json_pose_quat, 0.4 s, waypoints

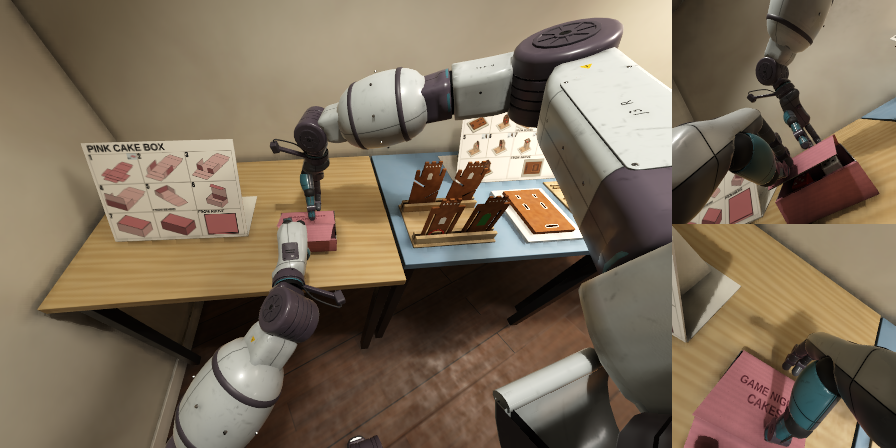R 677 -121 91, -53 15 -83, 81 -21 -55, 92, tips 21 2 153, 30 114 155, 6 114 154. L 567 -52 118, 70 -10 -71, -70 11 -71, 0, tips 19 -56 152, 30 -65 155, 6 -64 154. Base. Camera 150 -24 642, 62 -20 -76, -31 -95 0
{"right": {"position": [0.677, -0.121, 0.091], "rotation": [0.229, -0.759, -0.584, 0.174], "gripper": 0.092, "thumb": [0.021, 0.002, 0.153], "index": [0.030, 0.114, 0.155], "middle": [0.006, 0.114, 0.154]}, "left": {"position": [0.567, -0.052, 0.118], "rotation": [0.250, -0.602, 0.701, -0.289], "gripper": 0.000, "thumb": [0.019, -0.056, 0.152], "index": [0.030, -0.065, 0.155], "middle": [0.006, -0.064, 0.154]}, "base": [0.000, 0.000, 0.000]}

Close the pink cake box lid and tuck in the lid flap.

{"right": {"position": [0.677, -0.121, 0.092], "rotation": [0.231, -0.759, -0.584, 0.175], "middle": [0.005, 0.114, 0.154]}, "left": {"position": [0.581, -0.054, 0.098], "rotation": [0.251, -0.602, 0.701, -0.290], "thumb": [0.023, -0.067, 0.148], "index": [0.029, -0.054, 0.151], "middle": [0.006, -0.061, 0.153]}}
